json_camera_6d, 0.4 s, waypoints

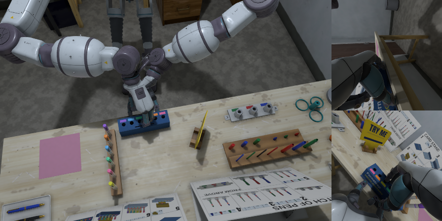R -101 4 1002, -17 42 89, 47 83 -30, 70, tips 21 13 153, 30 102 155, 6 103 154. L -100 15 1076, 17 97 16, 98 -18 10, 69, tips 20 5 153, 21 -116 155, 8 -54 93. Base. Camera 987, 1 -44 -90
{"right": {"position": [-0.101, 0.004, 1.002], "rotation": [0.869, -0.366, 0.334, 0.465, 0.833, -0.299], "gripper": 0.070, "thumb": [0.021, 0.013, 0.153], "index": [0.030, 0.102, 0.155], "middle": [0.006, 0.103, 0.154]}, "left": {"position": [-0.100, 0.015, 1.076], "rotation": [-0.129, -0.140, 0.982, 0.978, -0.184, 0.102], "gripper": 0.069, "thumb": [0.020, 0.005, 0.153], "index": [0.021, -0.116, 0.155], "middle": [0.008, -0.054, 0.093]}, "base": [0.000, 0.000, 0.000]}

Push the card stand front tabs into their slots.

{"right": {"position": [-0.101, 0.008, 1.010], "rotation": [0.865, -0.370, 0.339, 0.467, 0.841, -0.273], "gripper": 0.070, "thumb": [0.021, 0.013, 0.153], "index": [0.031, 0.102, 0.155], "middle": [0.006, 0.103, 0.154]}, "left": {"position": [-0.099, 0.017, 1.079], "rotation": [-0.129, -0.144, 0.981, 0.978, -0.183, 0.102], "gripper": 0.037, "thumb": [0.022, -0.017, 0.154], "index": [0.022, -0.099, 0.155], "middle": [0.009, -0.054, 0.086]}, "base": [0.000, 0.000, 0.000]}
